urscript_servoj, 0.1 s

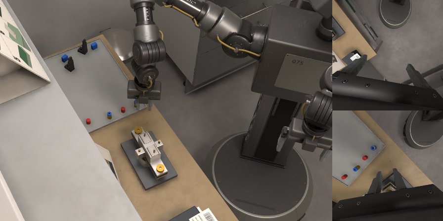R joints 8 118 -24 134 -60 10 116, 272 -526 104, 0 0 -100, -22 98 0, 30. L joints 150 -7 -124 89 -46 60 -168, 457 -20 343, 0 0 -100, 0 100 0, 110. Torso joints 705. Base. Camera 1225 -267 1502, -56 -11 -82, -25 97 5
servoj([0.1412, 2.0548, -0.4256, 2.3329, -1.0539, 0.1738, 2.0166]) # right
rq_move(185) # right
servoj([2.6149, -0.1221, -2.1679, 1.5453, -0.7970, 1.0508, -2.9367]) # left
rq_move(0) # left
set_torso([0.705])
set_base([0.000, 0.000, 0.0000])

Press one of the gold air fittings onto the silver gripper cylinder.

servoj([0.3278, 2.0919, -0.7236, 2.3276, -0.9910, 0.1366, 1.6173]) # right
servoj([2.6143, -0.1218, -2.1683, 1.5467, -0.7969, 1.0487, -2.9364]) # left
set_base([0.000, 0.000, 0.0004])
